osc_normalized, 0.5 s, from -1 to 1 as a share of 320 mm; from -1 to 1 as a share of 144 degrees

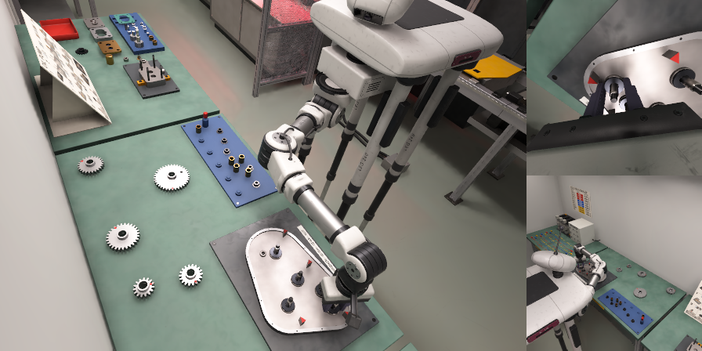R 589 513 30, -1 -1 -100, 90 -43 0, 32. Base. Camera 1008 650 832, -44 -53 -72, -84 53 13

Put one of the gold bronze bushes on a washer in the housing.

[0.000, 0.000, 0.001, 0.000, 0.000, 0.000, 0.14, 0.000, 0.000, 0.000]
